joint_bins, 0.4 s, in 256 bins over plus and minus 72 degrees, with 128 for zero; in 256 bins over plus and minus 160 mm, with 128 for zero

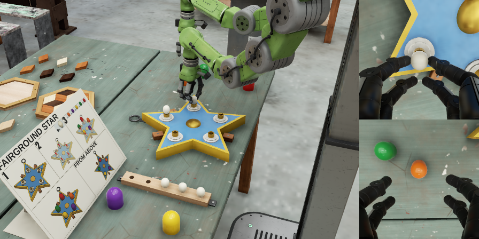R joints 22 17 40 48 132 131 21, 559 -388 176, 0 0 -100, 0 100 0, 82, tips 18 -49 147, 18 49 147, -18 49 147, -18 -49 147. L joints -42 27 9 60 141 117 74, 460 -145 87, 0 0 -100, 33 95 0, 23, tips 19 20 147, 18 -20 147, -18 -10 147, -18 13 146. Torso joints 828. Base. Camera 29 1187 941, 28 -77 -57, -94 -34 0

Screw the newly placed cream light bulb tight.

128 128 128 128 128 128 128 166 128 128 128 128 128 128 128 128 128 128 128 128 127 127 130 127 128 128 103 43 128 128 128 128 128 128 128 130 128 128 124 128 128 128 128 128
